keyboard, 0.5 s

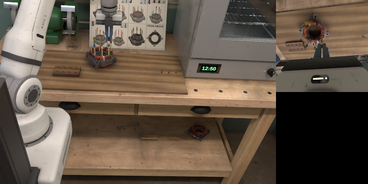R -90 593 1112, 0 100 0, 100 0 3, 5. Base. Camera 767, 5 63 78, 100 -7 0

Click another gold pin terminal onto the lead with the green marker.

> f11 x5
